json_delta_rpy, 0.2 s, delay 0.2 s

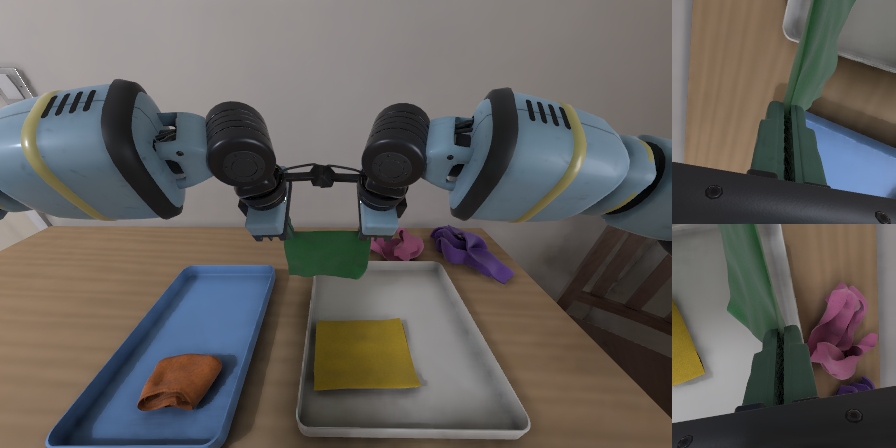R 604 -55 955, 47 7 -88, 88 1 47, 3. L 602 94 957, 47 -7 -88, -88 -1 -47, 3. Base. Head 0 32. Camera 242 0 1199, 85 0 -53, 0 -100 0

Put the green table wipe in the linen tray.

{"left": {"grip": 0.00}, "base": {"forward": 0.8, "left": -18.8, "turn_left": 0.0}}
